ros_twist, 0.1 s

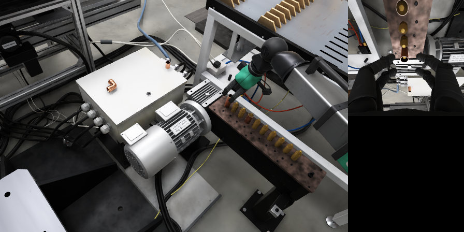R 724 -244 109, 25 0 -97, 0 100 0, 45, tips 18 -30 147, 18 30 147, -18 30 146, -18 -30 146. Camera 473 386 759, 39 -46 -80, -68 -73 9

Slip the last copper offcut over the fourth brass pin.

twist: {linear: {x: 0.219, y: 0.012, z: -0.002}, angular: {x: 0.00, y: 0.00, z: 0.00}}
gripper: {position: 0.044}
thumb: {thumb_x: 0.000, thumb_y: 0.000, thumb_z: 0.000}
index: {index_x: 0.000, index_y: 0.000, index_z: 0.000}
middle: {middle_x: 0.000, middle_y: 0.000, middle_z: 0.000}
ring: {ring_x: 0.000, ring_y: 0.000, ring_z: 0.000}
